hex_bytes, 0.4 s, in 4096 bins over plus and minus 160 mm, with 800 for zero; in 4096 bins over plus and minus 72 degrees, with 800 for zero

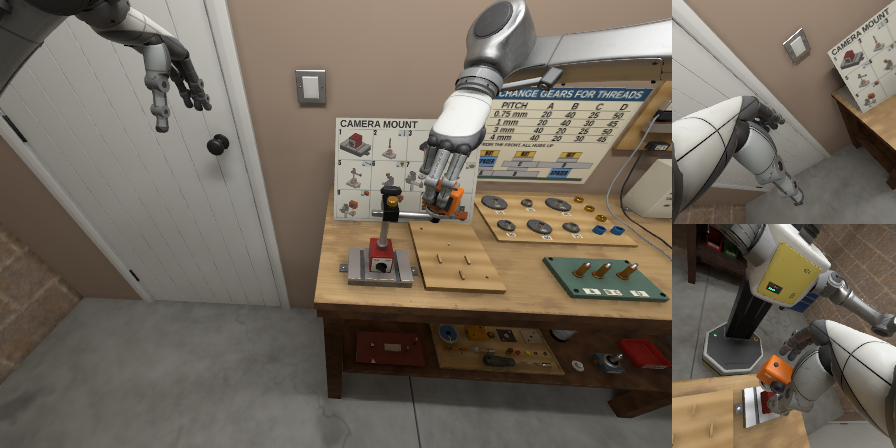R 191 232 375, -1 100 1, -62 0 -78, 69, tips 12 8 134, 26 93 136, 7 94 135, -11 43 71. L -262 131 460, 0 100 0, -5 0 -100, 104, tips 9 10 133, 25 -112 135, 7 -113 135, -11 -113 131. Base. Camera 485, 0 64 77, 100 0 0

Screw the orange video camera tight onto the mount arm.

7F07FA8068018012F95368008008008008008008008008008008008007FC7FF801800800800000800800800800800800800800800800800800800800800
